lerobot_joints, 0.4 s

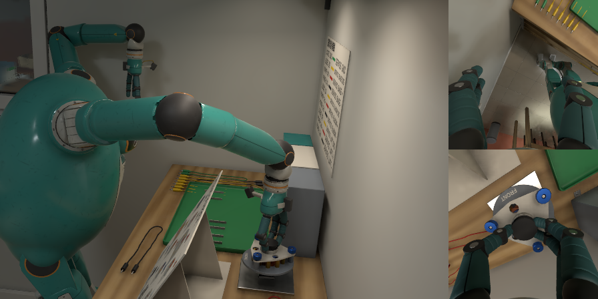R joints 107 88 -114 95 -73 65 164, 455 -436 104, 1 0 -100, 80 60 1, 29, tips 0 -23 144, 12 23 145, -12 22 146. L joints 85 122 -50 132 -56 95 -53, 252 376 298, 0 0 -100, 0 -100 0, 126, tips 0 75 145, 12 -74 147, -12 -74 147. Torso joints 472. Base. Camera -51 -1385 691, 34 89 -31, 94 -34 7
{"right_j1.pos": 107.4, "right_j2.pos": 87.9, "right_j3.pos": -114.2, "right_j4.pos": 95.1, "right_j5.pos": -72.5, "right_j6.pos": 64.7, "right_j7.pos": 164.0, "right_grip.pos": 23, "right_thumb_x.pos": 0.0, "right_thumb_y.pos": -23.0, "right_thumb_z.pos": 144.2, "right_index_x.pos": 11.5, "right_index_y.pos": 23.0, "right_index_z.pos": 145.3, "right_middle_x.pos": -11.5, "right_middle_y.pos": 22.4, "right_middle_z.pos": 145.6, "left_j1.pos": 84.6, "left_j2.pos": 122.3, "left_j3.pos": -49.6, "left_j4.pos": 132.1, "left_j5.pos": -55.9, "left_j6.pos": 95.3, "left_j7.pos": -53.0, "left_grip.pos": 100, "left_thumb_x.pos": 0.0, "left_thumb_y.pos": 75.1, "left_thumb_z.pos": 145.4, "left_index_x.pos": 11.5, "left_index_y.pos": -74.0, "left_index_z.pos": 146.6, "left_middle_x.pos": -11.5, "left_middle_y.pos": -74.0, "left_middle_z.pos": 146.6, "t1.pos": 471.6, "forward.pos": 0.0, "left.pos": 0.0, "turn_left.pos": 0.0}

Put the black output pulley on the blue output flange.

{"right_j1.pos": 106.1, "right_j2.pos": 87.2, "right_j3.pos": -114.4, "right_j4.pos": 94.6, "right_j5.pos": -72.8, "right_j6.pos": 63.3, "right_j7.pos": 164.0, "right_grip.pos": 11, "right_thumb_x.pos": 0.0, "right_thumb_y.pos": 6.0, "right_thumb_z.pos": 131.2, "right_index_x.pos": 11.5, "right_index_y.pos": 0.3, "right_index_z.pos": 136.9, "right_middle_x.pos": -11.5, "right_middle_y.pos": -0.1, "right_middle_z.pos": 137.1, "left_j1.pos": 84.7, "left_j2.pos": 121.8, "left_j3.pos": -49.1, "left_j4.pos": 131.9, "left_j5.pos": -55.9, "left_j6.pos": 95.7, "left_j7.pos": -52.5, "left_grip.pos": 100, "left_thumb_x.pos": 0.0, "left_thumb_y.pos": 75.1, "left_thumb_z.pos": 145.4, "left_index_x.pos": 11.5, "left_index_y.pos": -74.0, "left_index_z.pos": 146.6, "left_middle_x.pos": -11.5, "left_middle_y.pos": -74.0, "left_middle_z.pos": 146.6, "t1.pos": 470.7, "forward.pos": 0.0, "left.pos": -0.2, "turn_left.pos": 0.0}
